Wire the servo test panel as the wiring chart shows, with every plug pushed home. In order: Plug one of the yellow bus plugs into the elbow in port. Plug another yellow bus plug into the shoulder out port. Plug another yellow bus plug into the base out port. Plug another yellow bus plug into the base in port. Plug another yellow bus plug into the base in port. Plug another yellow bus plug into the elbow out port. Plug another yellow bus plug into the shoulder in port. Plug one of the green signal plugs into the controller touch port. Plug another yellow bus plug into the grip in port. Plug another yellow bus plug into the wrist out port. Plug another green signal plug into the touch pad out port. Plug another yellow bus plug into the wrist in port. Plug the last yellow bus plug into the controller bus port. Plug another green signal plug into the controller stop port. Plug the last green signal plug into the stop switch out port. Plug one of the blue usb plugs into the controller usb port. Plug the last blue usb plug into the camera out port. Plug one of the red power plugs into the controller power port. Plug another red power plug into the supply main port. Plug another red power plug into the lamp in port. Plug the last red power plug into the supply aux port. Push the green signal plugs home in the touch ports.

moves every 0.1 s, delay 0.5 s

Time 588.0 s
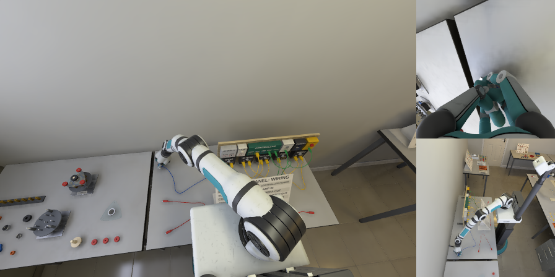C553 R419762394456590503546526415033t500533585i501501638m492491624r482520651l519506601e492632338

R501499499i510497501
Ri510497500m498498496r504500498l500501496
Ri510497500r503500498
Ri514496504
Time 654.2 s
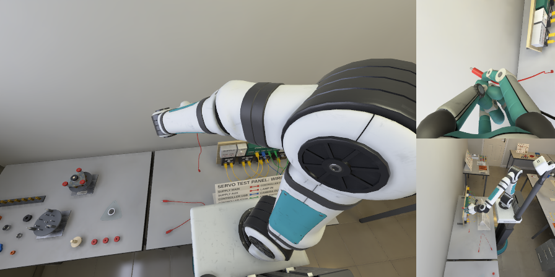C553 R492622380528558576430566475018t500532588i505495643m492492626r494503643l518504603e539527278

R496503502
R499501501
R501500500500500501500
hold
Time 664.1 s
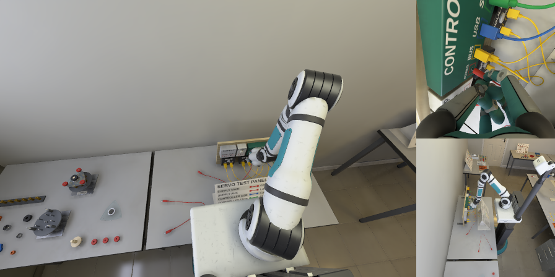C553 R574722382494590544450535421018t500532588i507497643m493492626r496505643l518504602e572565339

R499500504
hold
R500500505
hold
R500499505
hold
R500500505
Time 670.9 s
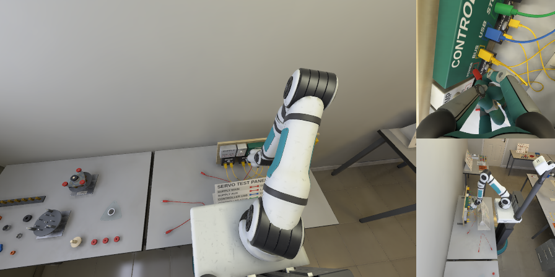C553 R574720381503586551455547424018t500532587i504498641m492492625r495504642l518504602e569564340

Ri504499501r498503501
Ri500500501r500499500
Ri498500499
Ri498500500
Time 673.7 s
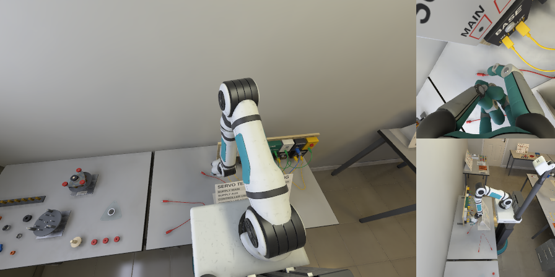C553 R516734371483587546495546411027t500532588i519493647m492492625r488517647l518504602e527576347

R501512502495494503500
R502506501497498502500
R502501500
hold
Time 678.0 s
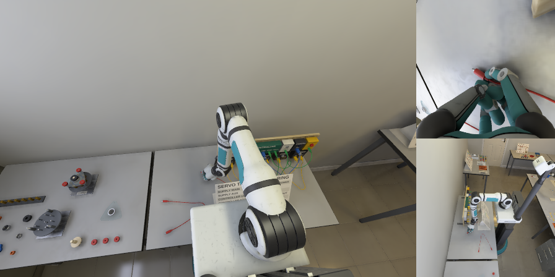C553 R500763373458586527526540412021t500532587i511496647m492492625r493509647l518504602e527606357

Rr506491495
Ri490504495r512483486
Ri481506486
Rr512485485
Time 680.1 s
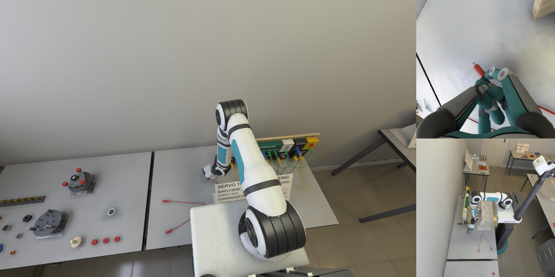C553 R499757373458586527526540412017t500532588i511496645m493492625r495499640l518504602e526601356

R491472499501499501500
R490472499501499501500
R489472499500499501500
R489472499500499501500
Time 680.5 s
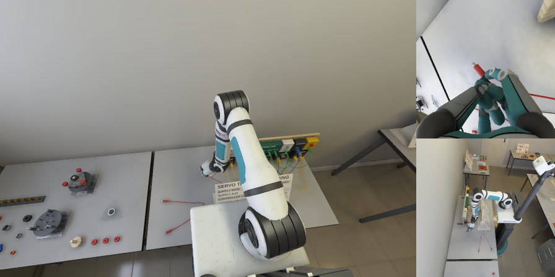C553 R496745373458587527527541413017t500532587i511496645m493492625r495499640l518504602e524589352

R490472499501499501500
R491472500501499501500
R491472500
R492472500500500502500
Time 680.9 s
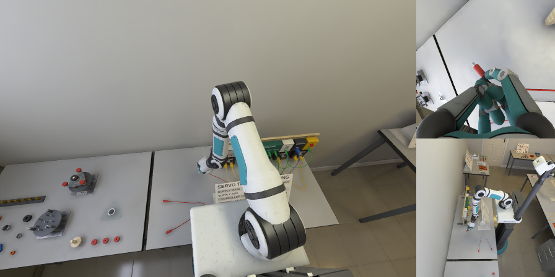C553 R492733372457586527528542413017t500532587i511496645m493492625r495499640l518504602e522577347

R492471500
R493471500501500502500
R493471501
R493471501501500502500
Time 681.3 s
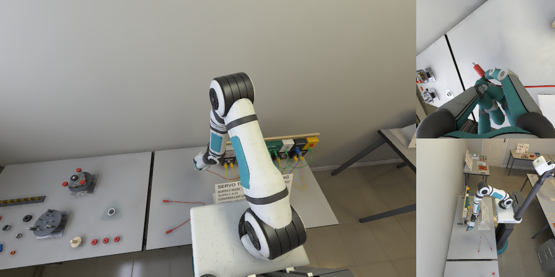C553 R487721372455585528528543414017t500532587i511496645m493492625r495499640l518504602e521567340

R493471501
R494471502501500502500
R494471502
R495472501500499502500
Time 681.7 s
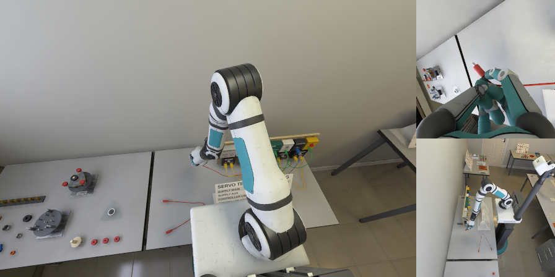C553 R483708373454584528527544414017t500532587i511496645m493492625r495499640l518504602e522557332

R496475501501499501500
R497479502501500501500
R497484501
R498489500
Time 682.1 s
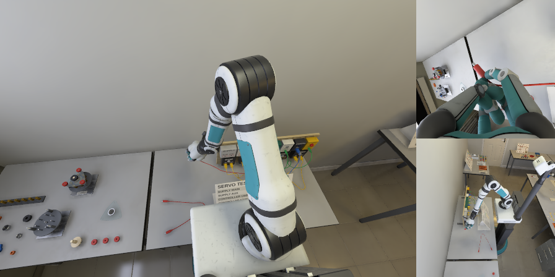C553 R479696374452582530526546415017t500532588i511496645m493492625r495499640l518504602e524548324

R500493500
hold
hold
hold
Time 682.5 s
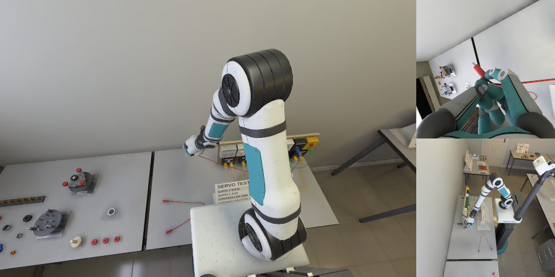C553 R477685375450581530526547416017t500532587i511496645m493492625r495499640l518504602e527542316

R501499499501500500500
hold
hold
R504497500
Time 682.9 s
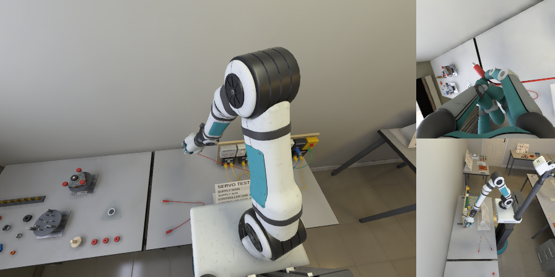C553 R476682375450581530526547416017t500532588i511496645m492492625r495499640l518504602e527541314

R508495501500500501500
R513493501
R517491502500501501500
R521488503
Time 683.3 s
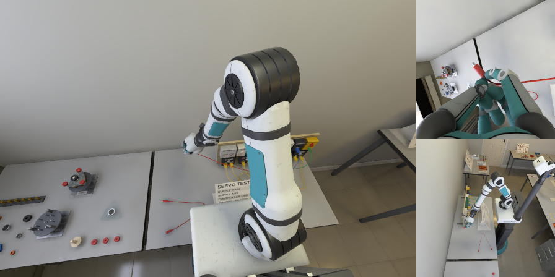C553 R476682375450581531526548416017t500532587i511496645m493492625r495499640l518504602e527541314

R524487504500501501500
R528484505
R531483506501501501500
R532481505501501502500
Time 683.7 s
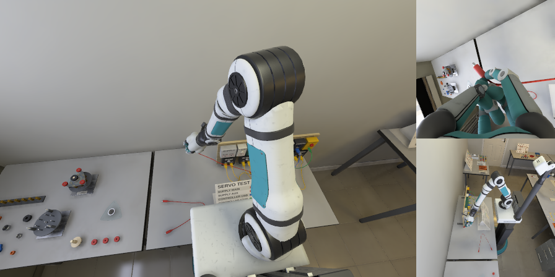C553 R479681376450581531526548416017t500532588i511496645m492492625r495499640l518504602e530540313

R532481504501501502500
R532481504501502501500
R533481504501502501500
R532480504502501502500
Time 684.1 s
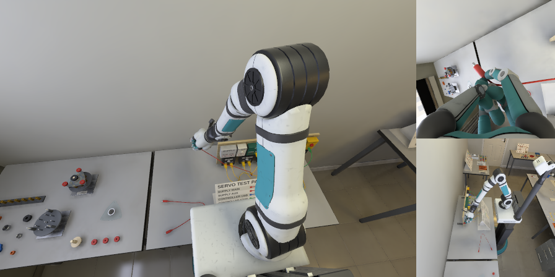C553 R489675378449580531524548416017t500532587i511496645m492492625r495499640l518504602e536537310

R532481504502501502500
R532481503502501502500
R532481503502502502500
R533481503501502502500
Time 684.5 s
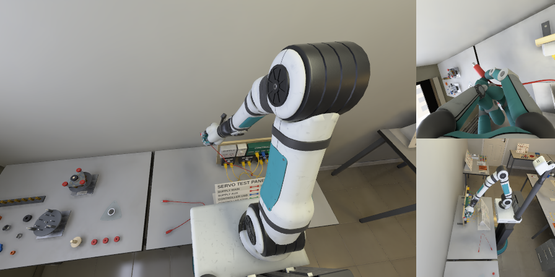C553 R502667381448578534520550416017t500532587i511496645m492492625r495499640l518504602e543533303

R533482503501503503500
R533484503502504503500
R533485503502504502500
R533486502502505502500
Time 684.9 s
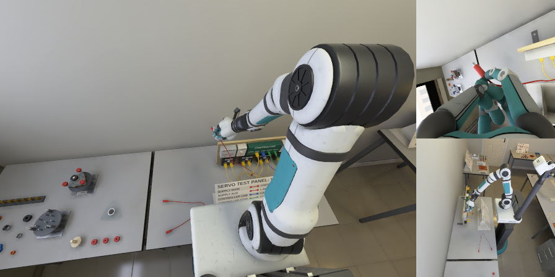C553 R516659383446575537517553417017t500532587i511496645m492492625r495499640l518504602e548531297

R534487501502506502500
R535488501502506502500
R535489501501507502500
R536490500501507502500
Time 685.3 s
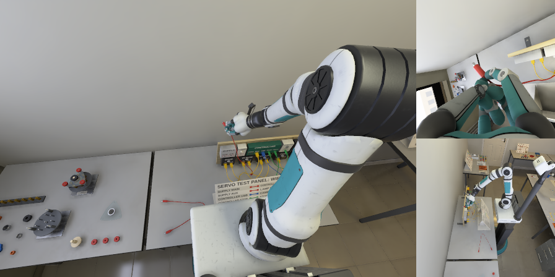C553 R530651384445572541511556418017t500532587i511496645m492492625r495499640l518504602e551530292

R536491500502507502500
R536492500502508501500
R535493500502508501500
R532494500501507501500
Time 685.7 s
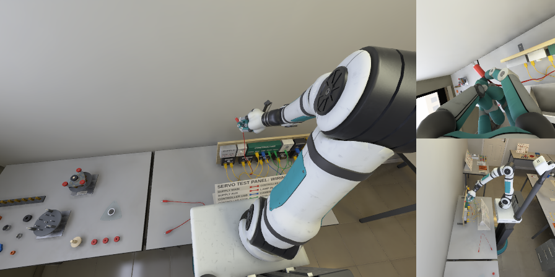C553 R545645386446569548503558419017t500532588i511496645m492492625r495499640l518504602e554529289

R528495500501506501500
R523495500501505500500
R519496499501504500500
R514497499501503500500
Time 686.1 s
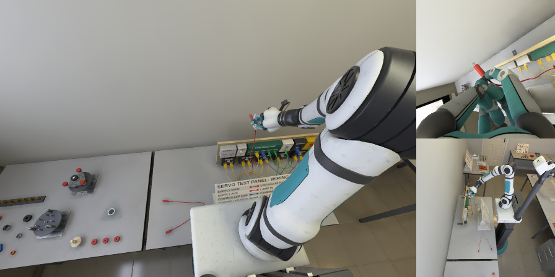C553 R561642386450567555492560420017t500532587i511496645m492492625r495499640l518504602e556529288

R510498499501502500500
R505499500
R502500500500501500500
R500500499
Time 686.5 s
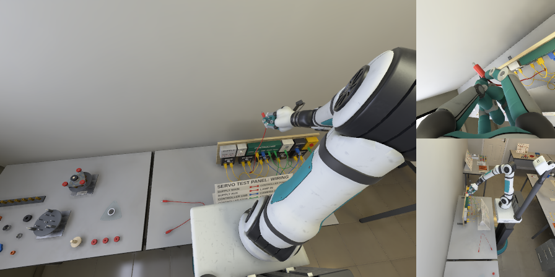C553 R573639387454565561484561423017t500532588i511496645m492492625r495499640l518504602e559529288

hold
hold
hold
hold
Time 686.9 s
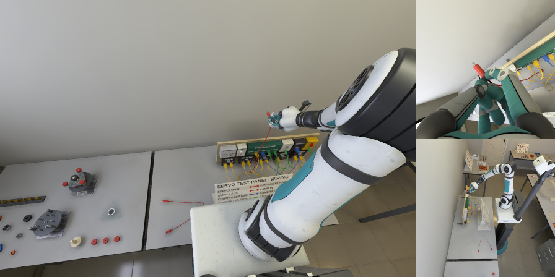C553 R578639387456564563482562424017t500532587i511496645m492492625r495499640l518504602e560530288

hold
R499499499
hold
hold
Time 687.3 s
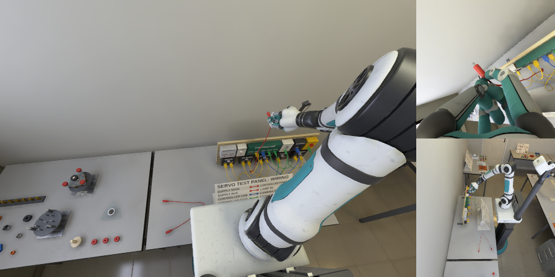C553 R578639387456564563481562424017t500532588i511496645m492492625r495499640l518504602e560530288

hold
hold
hold
hold
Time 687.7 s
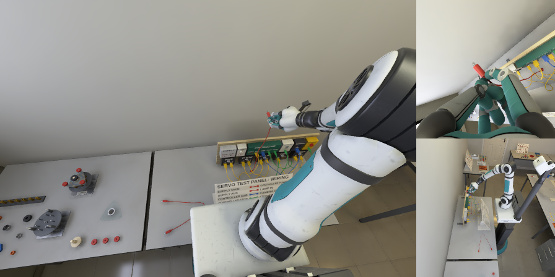C553 R578639387456564563481562424017t500532587i511496645m492492625r495499640l518504602e560530288

hold
hold
R501497500
R501494500
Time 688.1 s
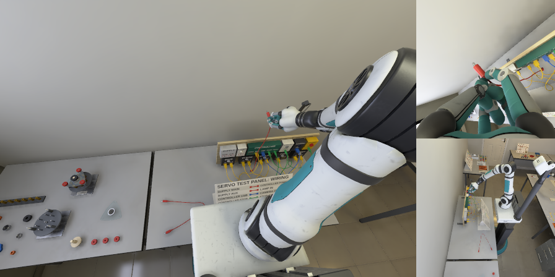C553 R578639387456564563481562424017t500532587i511496645m492492625r495499640l518504602e560530288

R501490500
R501487500
R502484500501500501500
R502482500
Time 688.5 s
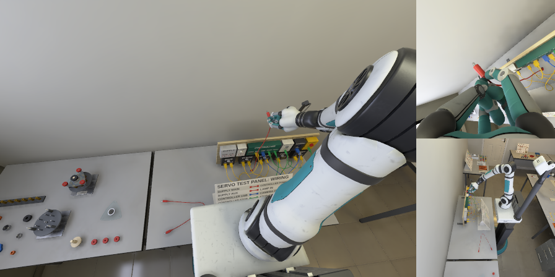C553 R578639387456564563481562424017t500532587i511496645m492492625r495499640l518504602e560530288

R502480500
R501480500501499501500
R500481500
R500481500502500501500
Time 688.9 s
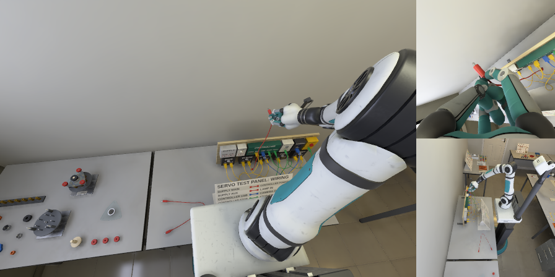C553 R578634387456564563481562424017t500533587i511496645m492492625r495499640l518504602e558529286

R500483499502500501500
R500486499501500501500
R501489499501500501500
R501493499
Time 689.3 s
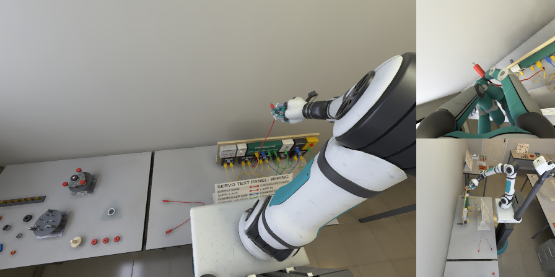C553 R579626388455563564481563425017t500532587i511496645m492492625r495499640l518504602e556528283

R500496500
R500498500
hold
hold
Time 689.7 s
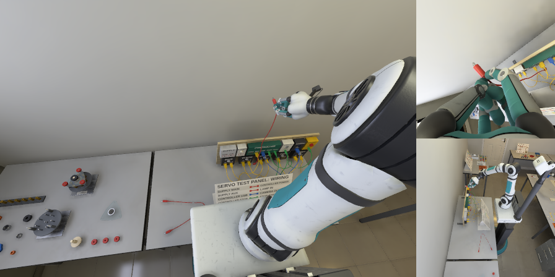C553 R579619388455561565480564426017t500532587i511496645m492492625r495499640l518504602e553528280

hold
hold
hold
hold
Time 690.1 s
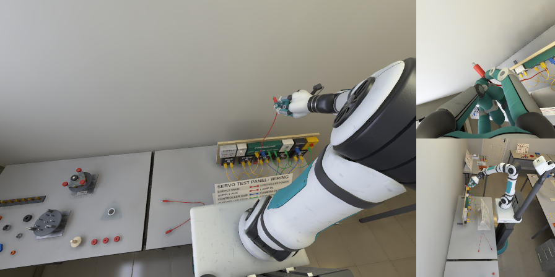C553 R579618388454560565479564426017t500532588i511496645m492492625r495499640l518504602e553528279

hold
hold
R498499498
R495499498500499500500
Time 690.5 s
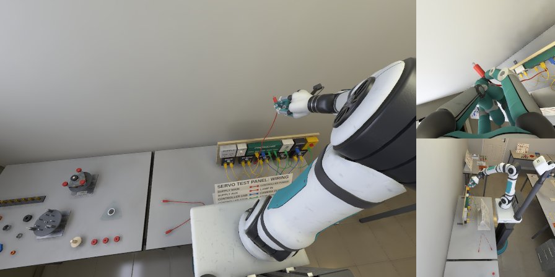C553 R579618388454560565479564426017t500532587i511496645m492492625r495499640l518504602e553528279

R492498497
R489497497501498500500
R486497496501497500500
R484498495500497501500
R482497495500497501500
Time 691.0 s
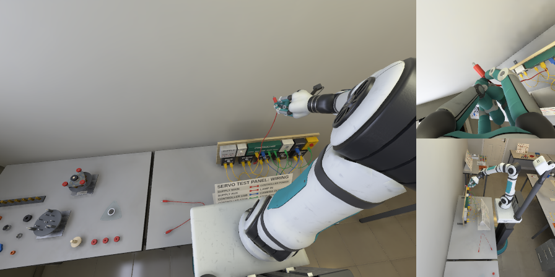C553 R579618387454560565479564426017t500532588i511496645m492492625r495499640l518504602e553527278

R479497495501496501500
R475497495501496501500
R472497494501496500500
R469497494500495500500
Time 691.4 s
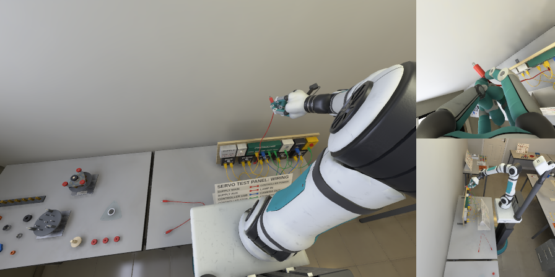C553 R574617386452560564482565426017t500532587i511497645m492492625r495499640l518504602e551527277

R467497493500494501500
R464497493501494501500
R462498493501494501500
R461498494501494500500
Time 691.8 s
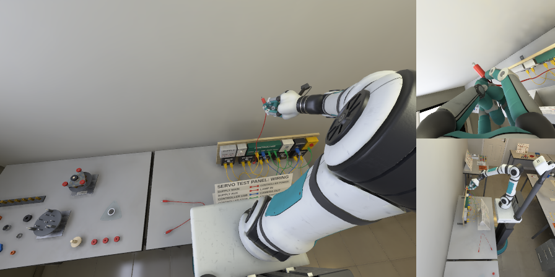C553 R564616384448559562485565426017t500532587i511496645m492492625r495499640l518504602e548527273

R461499494500494500500
R460500495500495500500
R460501496500495500500
R461501496500496500500
